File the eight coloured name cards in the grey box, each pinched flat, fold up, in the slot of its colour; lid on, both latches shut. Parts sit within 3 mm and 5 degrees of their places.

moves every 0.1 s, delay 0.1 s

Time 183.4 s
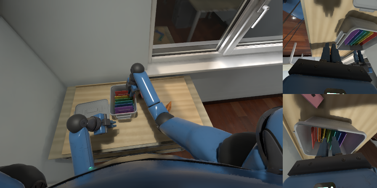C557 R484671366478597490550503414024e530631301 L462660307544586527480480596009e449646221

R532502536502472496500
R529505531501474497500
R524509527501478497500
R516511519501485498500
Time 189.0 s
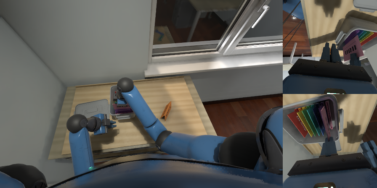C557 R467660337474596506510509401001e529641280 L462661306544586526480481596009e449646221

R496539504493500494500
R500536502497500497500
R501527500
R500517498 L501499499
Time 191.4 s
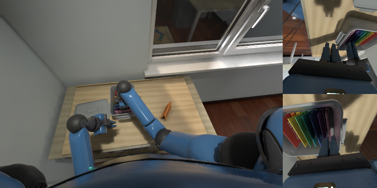C557 R471672338483598499522503403010e529640282 L462660306544586526480481596009e449646221

R552496503507485498500
R554499502508485498500
R553501502509485498500
R551502503508484497500
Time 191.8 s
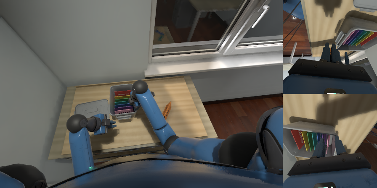C557 R493670340484599506543513411034e539644275 L462660306544586526480481596009e449646221

R550502504507484495500
R550502504506485493500
R550501503505485493500
R549500503504484493500
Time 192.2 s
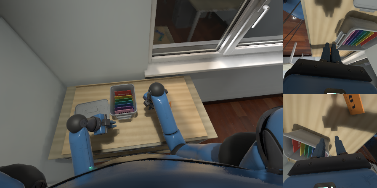C557 R515670341489599513564517425034e547647267 L462660306544586526480481596009e449646221

R551501503503484492500
R552504503502485492500
R548509503500486493500
R541512502498488494500
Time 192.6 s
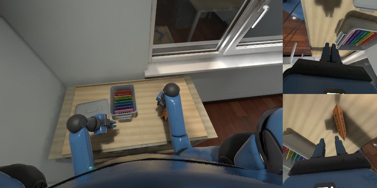C557 R537671342495599515581512443034e551647262 L462660306544586526480481596009e449646221

R529512501497492495500
R516510501497495497500
R507506502
R502503502
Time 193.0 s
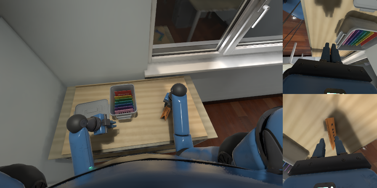C557 R548676343499599511588506452034e552647262 L462660306544586526480481596009e449646221

R500502501
hold
hold
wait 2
R500511500496500499500
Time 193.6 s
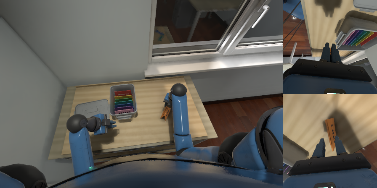C557 R548677343499599511588506452034e552647262 L462660306544586526480481596009e449646221

R501523500493500499500
R501525501493500500500
R501521502494500500466
R500512501
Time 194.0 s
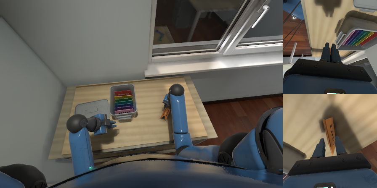C557 R548685343500600503588501452034e552647265 L462660306544586526480481596009e449646221

R500503500
hold
hold
hold
